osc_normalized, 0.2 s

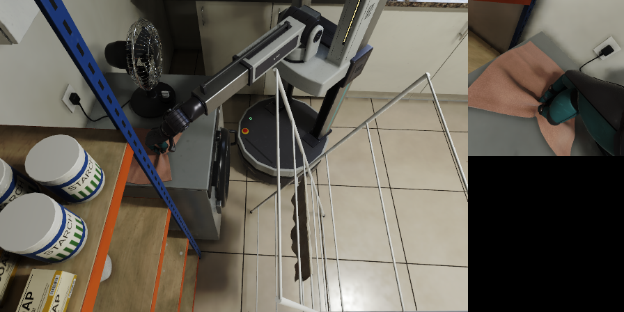R 811 -28 876, -1 0 -100, 69 -72 -1, 0, tips 15 38 121, 22 52 120, 8 51 123, -12 48 120, -28 50 106. Camera 975 638 1911, -31 -37 -87, -75 66 -2

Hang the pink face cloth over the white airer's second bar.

[-0.005, 0.010, 0.182, 0.000, 0.000, 0.000, 1.00, 0.000, 0.000, 0.000, 0.000, 0.000, 0.000, 0.000, 0.000, 0.000, 0.000, 0.000, 0.000, 0.000, 0.000, 0.000]
